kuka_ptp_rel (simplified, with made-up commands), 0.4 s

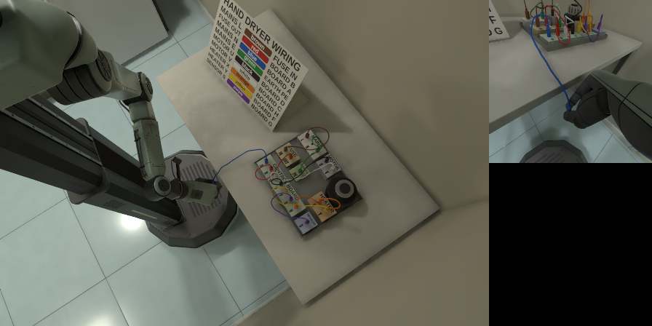R joints 102 -30 116 40 -83 -46, 204 -169 821, 29 33 -90, 64 -77 -8, 0, tips 18 45 148, 22 69 150, 8 53 77, -13 50 69. Torso joints 750. Base. Camera 280 -512 2045, 5 28 -96, 90 -43 -8

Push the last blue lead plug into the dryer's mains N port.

PTP_REL {A1 -2.19, A2 3.43, A3 13.08, A4 -2.50, A5 -13.71, A6 -0.40}
GRIP(0.6)
SET_ring({ring_x 0.0, ring_y 0.4, ring_z -1.4})
